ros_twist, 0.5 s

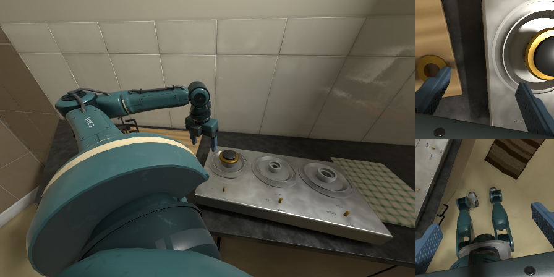R 402 -107 480, 0 0 -100, 0 -100 0, 110. L 279 467 168, 11 7 -99, 50 -87 0, 80. Base. Head 60 34. Camera 73 77 498, 41 72 -56, 87 -50 0

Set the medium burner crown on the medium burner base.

right_twist: {linear: {x: 0.000, y: 0.000, z: 0.000}, angular: {x: 0.00, y: 0.00, z: 0.00}}
right_gripper: {position: 0.110}
left_twist: {linear: {x: -0.141, y: 0.095, z: -0.075}, angular: {x: 0.01, y: -0.03, z: 0.19}}
left_gripper: {position: 0.080}
cmd_vel: {linear: {x: 0.000, y: 0.000}, angular: {z: 0.000}}
head: {pan: 0.00, tilt: 0.00}
